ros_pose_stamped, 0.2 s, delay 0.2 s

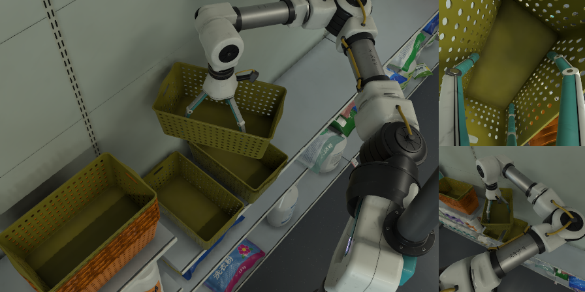R 434 -261 445, 0 0 -100, -10 99 0, 174, tips 0 -90 201, 83 47 200, -83 47 200. Base. Camera 162 447 1443, 20 -53 -82, -92 -39 2
pose: {position: {x: 0.4342, y: -0.2606, z: 0.4446}, orientation: {x: -0.053, y: 0.999, z: 0.002, w: 0.001}}
gripper: {position: 0.1742}
thumb: {thumb_x: 0.0000, thumb_y: -0.0900, thumb_z: 0.2015}
index: {index_x: 0.0830, index_y: 0.0474, index_z: 0.1997}
middle: {middle_x: -0.0825, middle_y: 0.0468, middle_z: 0.1998}
base: {forward: 0.0000, left: 0.0000, turn_left: 0.000}

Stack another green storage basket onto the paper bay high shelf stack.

pose: {position: {x: 0.4427, y: -0.2007, z: 0.5266}, orientation: {x: -0.153, y: 0.988, z: 0.003, w: 0.000}}
gripper: {position: 0.1749}
thumb: {thumb_x: 0.0000, thumb_y: -0.1169, thumb_z: 0.1908}
index: {index_x: 0.0888, index_y: 0.0632, index_z: 0.1938}
middle: {middle_x: -0.0926, middle_y: 0.0676, middle_z: 0.1918}
base: {forward: 0.0000, left: -0.0001, turn_left: 0.000}
